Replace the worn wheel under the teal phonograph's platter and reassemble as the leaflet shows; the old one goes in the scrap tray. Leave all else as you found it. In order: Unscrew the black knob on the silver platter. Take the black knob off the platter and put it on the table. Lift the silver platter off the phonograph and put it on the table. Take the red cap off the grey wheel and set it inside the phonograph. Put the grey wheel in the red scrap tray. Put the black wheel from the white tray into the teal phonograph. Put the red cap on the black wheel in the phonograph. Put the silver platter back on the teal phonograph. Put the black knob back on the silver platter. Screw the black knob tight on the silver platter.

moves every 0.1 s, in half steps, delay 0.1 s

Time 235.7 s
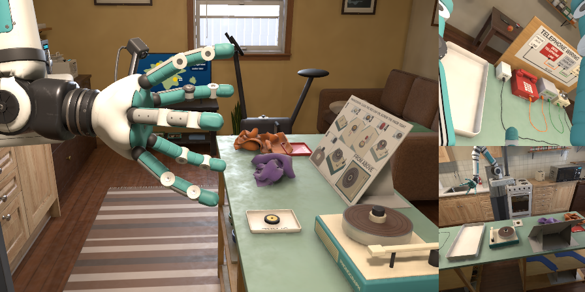C519 R502531365599507490489529405158t500410647i585472647m553573647r447573647l415472647e423431400

hold
R500504500
R500518500e500518500
R499534502e501536502
R499548502e501546498
R501552502e506550490
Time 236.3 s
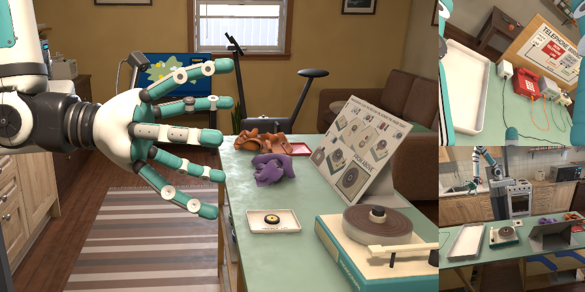C519 R502537365599507490489529405158t500410647i585472647m553573647r447573647l415472647e423435400

R500546500e503546495
R500540500e500542500
R498534501e495538505
R499520502e491528513
hold
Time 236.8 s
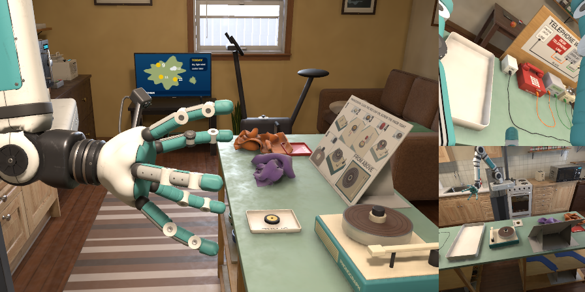C519 R502549364599507490489529405158t500410647i585472647m553573647r447573647l415472647e423447399

hold
R500500500
hold
hold
B501502500
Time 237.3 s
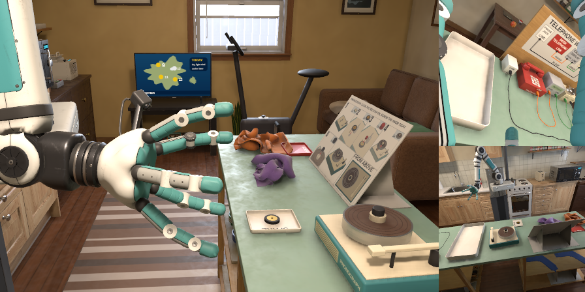C519 R502549364599507490489529405158t500410647i585472647m553573647r447573647l415472647e423448400

B505506500
B510513500
B516521500
B521528500
B526533500
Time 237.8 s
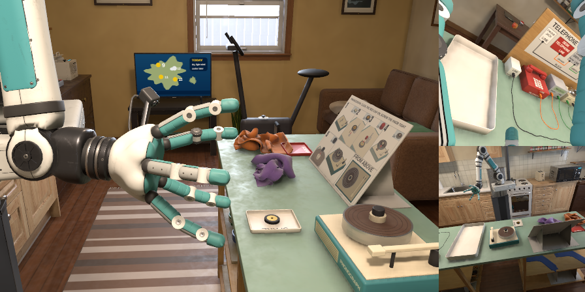C519 R505549372599507490489529405158t500410647i585472647m553573647r447573647l415472647e425448406

B530538501
B534544501
B537548500
B540551500
B541553501
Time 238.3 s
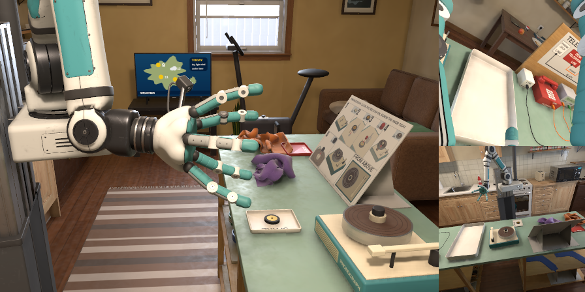C519 R516549399599507490489529405158t500410647i585472647m553573647r447573647l415472647e435448432

B542555501
B543557501
B543558501
B543556500
B541553500
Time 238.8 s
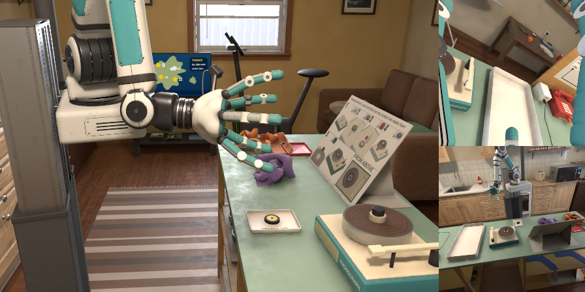C519 R529548435599507491489529405158t500410647i585472647m553573647r447573647l415472647e449447469

B537548500
B533542500
B530538500
B527533500
B522528500
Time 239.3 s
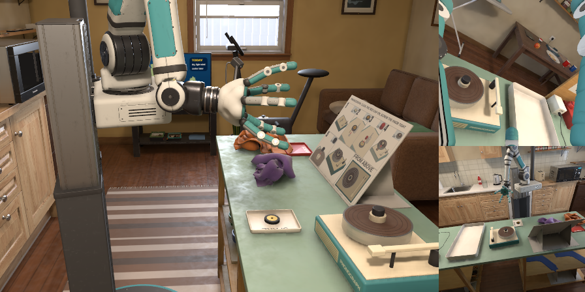C519 R541548463599507491489529405158t500410647i585472647m553573647r447573647l415472647e461447499

B517522500
B512515500
B506508500
hold
hold
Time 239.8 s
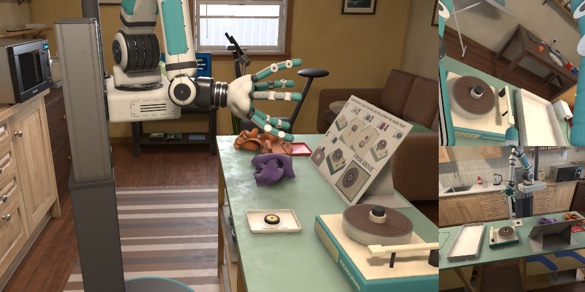C519 R545548474599507491489529405158t500410647i585472647m553573647r447573647l415472647e466447512

hold
hold
hold
hold
hold
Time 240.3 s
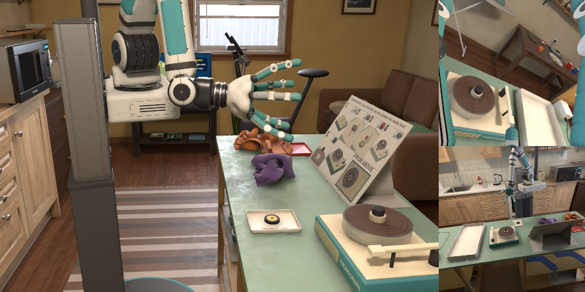C519 R545548474599507491489529405158t500410647i585472647m553573647r447573647l415472647e466447512

R516498500504492499500t500502500i498501500m499499500r501499500l502501500
R534496495510484499500t500505500i495502500m497496500r503496500l505502500
R549496489515478500500t500508500i492503500m495493500r505493500l508503500
R557496488515474502500t500510500i491503500m494492500r506492500l509503500
R559498490516470504500t500510500i490503500m494491500r506491500l510503500
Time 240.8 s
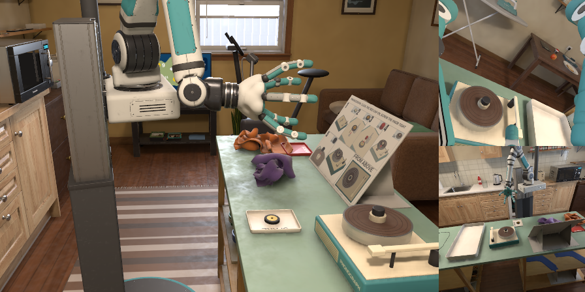C519 R552547472600507504501537407150t500417647i579475647m549567647r451567647l421475647e468449509

R558500492517468508500t500508500i490503500m494491500r506491500l510503500
R553506496518470512500t500506500i490503500m494491500r506491500l510503500
R549512497516470514500t500505500i490503500m493491500r507491500l510503500
R545516498514472519500t500506500i490503500m493491500r507491500l510503500
R543520498513474523500t500507500i490503500m493491500r507491500l510503500
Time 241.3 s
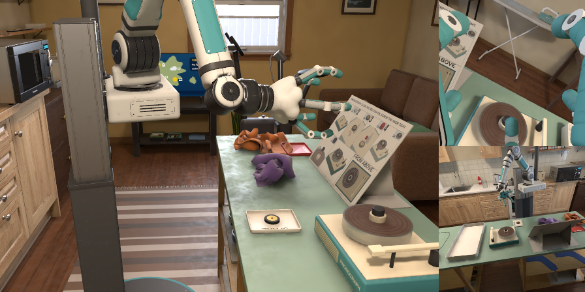C519 R566549470593513534522552418121t500428647i564479647m540554647r460554647l436479647e474455502

R539522499511476526500t500508500i489503500m493491500r507491500l511503500
R535528501507478527500t500508500i489504500m493491500r507491500l511504500
R532532497506480529500t500508500i489504500m493491500r507491500l511504500
R531534498505482532500t500509500i489504500m493490500r507490500l511504500
R529536498503484534500t500509500i489504500m493490500r507490500l511504500
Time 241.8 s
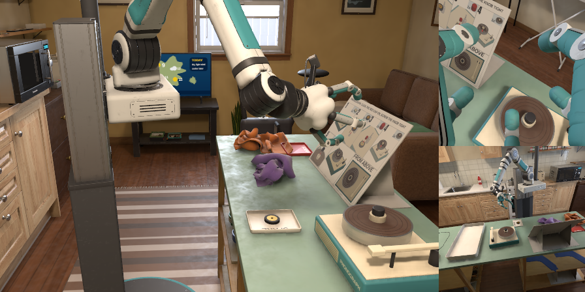C519 R575556469578532554523565428092t500440647i549484647m530541647r470541647l451484647e482462497

R526538497501486535500t500509500i489504500m494491500r506491500l511504500
R524538496499488535500t500510500i494502500m497495500r503495500l506502500
R524540496496492537500t500511500i495501500m498497500r502497500l505501500
R524540496493494535500t500511500
R523540494491496536500t500504499i493502498m496494498r504494498l507502498
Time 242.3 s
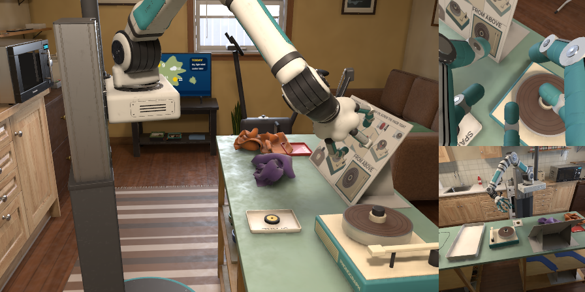C519 R581567467557554562509571430066t500455647i538488647m523532647r477532647l462488647e490470494

R521540492489498536500t500512496i482506493m488485493r511484493l518506493
R523540492487500537500t500503500i501500500m500500499r500500499l499500500
R523540492487502535500i505499501m503504501r497504501l495499501
R523538492484504533500
R525536491482506532500m503504502
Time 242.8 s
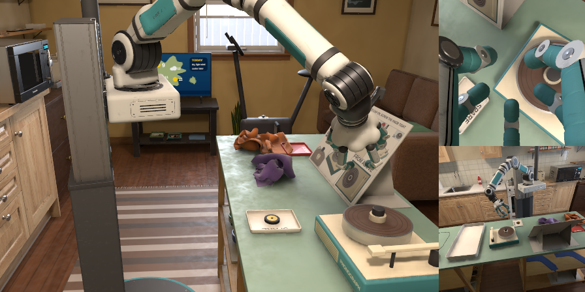C519 R586578463534576556487563423055t500463647i534489646m521528645r479528645l466489646e499479494

R526536491479508531500r499502501
R527536493477510529500
R529534494474510526500
R532534495473512524500
R532536495471512523500
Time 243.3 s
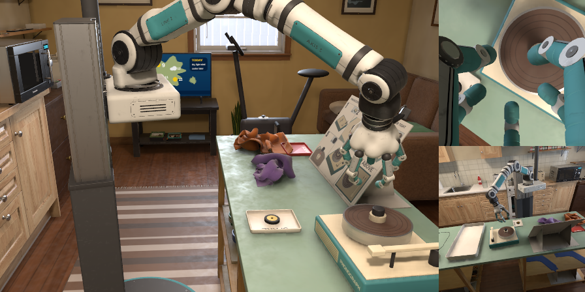C519 R592587459515592536466540415060t500462647i536489646m522531647r477531647l464489646e508487497

R534540497470512521500
R535540501469514517500
R537542504470514512500
R535538505472512510500
R527534507477510506500
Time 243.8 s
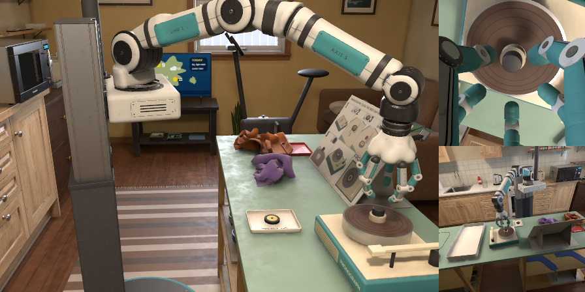C519 R601598457502599510451510413060t500462647i536489646m522531647r477531647l464489646e517498503

R519526507484506502500
R510514506492502500500
hold
hold
hold
R490502507
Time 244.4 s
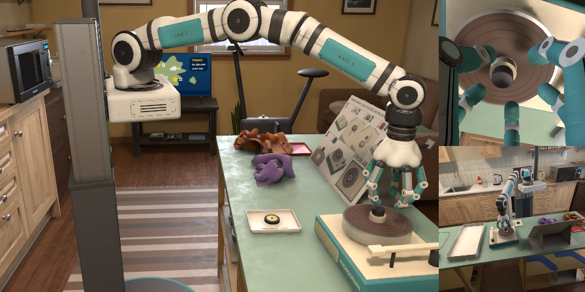C519 R605602457500600500448500415060t500462647i536489646m522531647r477531647l464489646e520504506

R480502510
R477502508
R479502508
R488502508
hold
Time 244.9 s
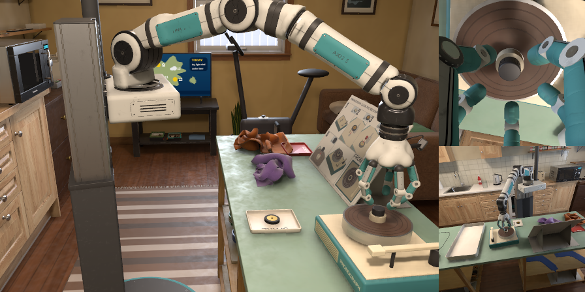C519 R601602458501600500448501415060t500462647i536489646m522531647r477531647l464489646e518497506

R499504504
hold
hold
hold
R500504506
hold
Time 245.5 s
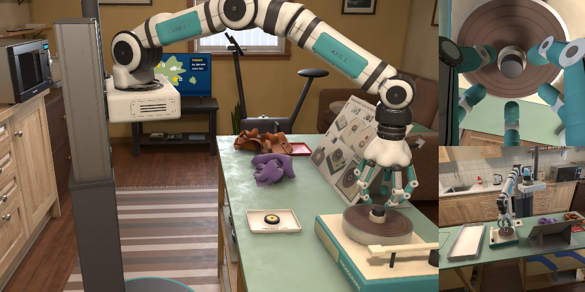C519 R600602459501600500448501415060t500462647i536489646m522531647r477531647l464489646e518497507

hold
hold
R499514504t500504500i498500501m498497500r502497500l502500501
R499528504t500508500i494501501m496494500r504494500l506501501
R499536502t500511500i491502500m494492500r506492500l509503500
R501532502t500511500i489503500m493491500r507491500l511504500
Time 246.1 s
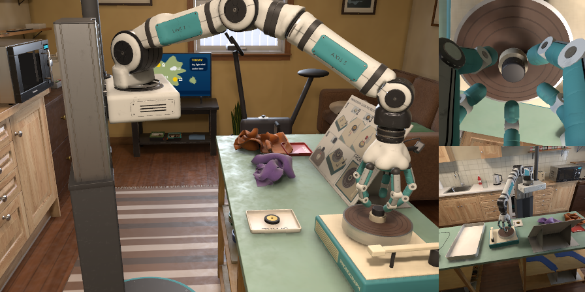C519 R600605459500600500448501415054t500465647i535489647m521528647r479529647l465489647e519498506

R501524502t500511500i489504500m493490500r507490500l511504500
R501514504t500506500i488504500m493490500r507490500l512504500
R499506504t500506500i494502500m496495500r503495500l506502500
R499504504499498502500t500505499i494502499m497496499r504495499l506502499
Rt500504498i496502497m496495497r503496497l504501497
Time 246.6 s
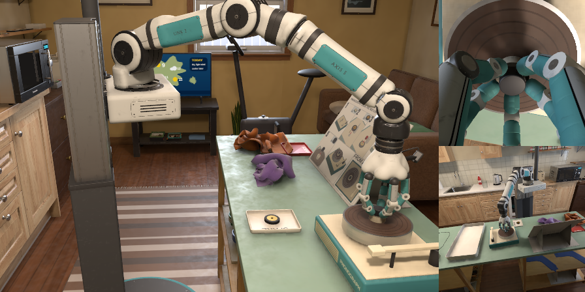C519 R600610459501600500448500415026t500479647i520493647m513517648r487517647l480494647e520501506

R501504504500498500500t500509495i486505492m490487491r509488492l513504492
R499502504500496500500t500511493i484505490m488484489r511485489l516505490
R499500504500494500500t500511494i484505491m488484489l516506491
R499500504500488500500t500513492i481506488m487482487r513484488l518507489
R499498504500476500500t500517490i477508485m484478483r516480484l522509485
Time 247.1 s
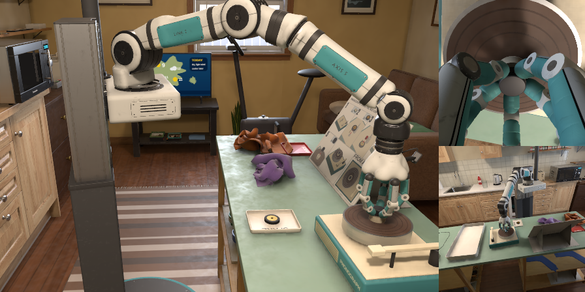C519 R600610459500600500451500413022t500482646i518494646m512516646r488515646l483494645e520502506

R499498504500448500500t500516491r516481485l521509486
R499498504500420500500t500518488i474507482m483476480r519478481l524512482
R499498504500406500500t500520487i471505480m483472478r522477478l526515480
R499498504500402500500t500521486i470503479m485471477r525478477l526518478
R499496504500402500500m485470477l526519478
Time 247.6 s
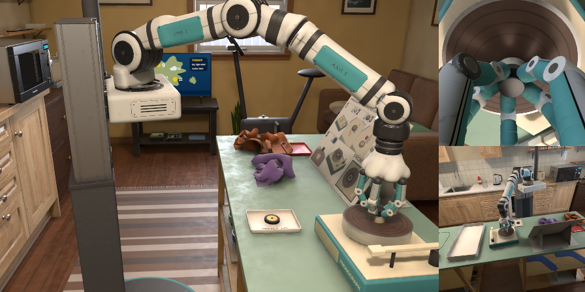C519 R600611459500600500503500400020t500483645i517498645m508517646r485512646l484491645e520501506

R499496504500402500500i470503479r525478476l526519478
R501496504500404500500
R501496504500404500500
R501496504500404500500
R502496506500404500500
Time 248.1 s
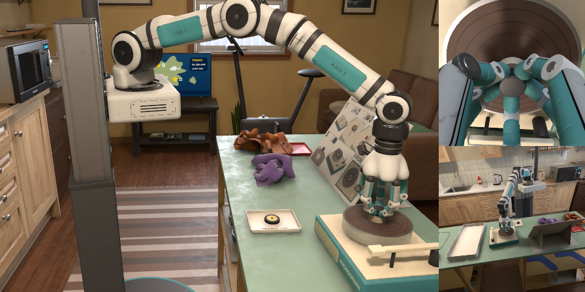C519 R600610459501600500580500441020t500483645i517495645m512514646r489515646l483494645e519501506

R502496506500404500500m479474476r521475477l527515479
R502496506498410501500
R502496506498444501500
hold
R502498506501498502500
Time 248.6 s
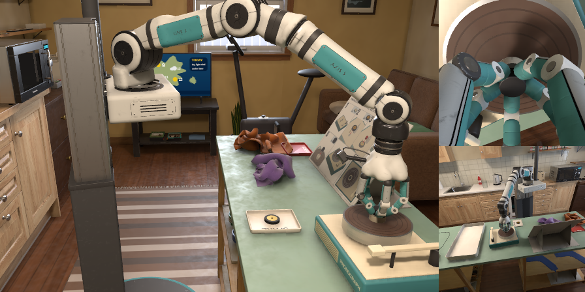C519 R599610458501600500599499514020t500483645i517495645m512514646r489515646l483495645e519501506

hold
hold
R499502504500500500500
hold
Rm478475477l526515479
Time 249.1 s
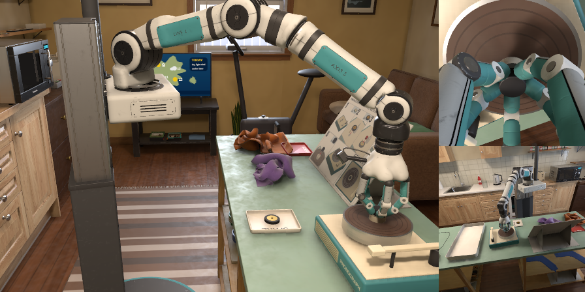C519 R599610458500600501599500516020t500483645i517495645m513514646r489515646l483495645e520502506

hold
R499502504500500500500
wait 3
Rt500519488i472506480m479476478r520476478l526513480
R502500506498502501500t500510495i485503492m489488491r511488491l513508492
R502498506498504501500t500499500i499500500m500499500r500499500l501500500
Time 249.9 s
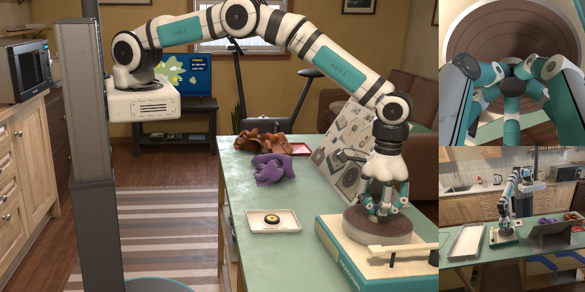C519 R599610458501600501599499516020t500483645i517495645m512514646r489515646l483495645e519501505

R502498508499506502500i501500500m500501500r500501500l499500500
R502498506501506502500
R502500506500512500500t500500499i500500499m500500499r500500499l500501499
R501500504500524500500t500500499i501500499m501501499r500501499l500501499
R501500504498556501500t500496499i505499499m503504499r498504499l496499499
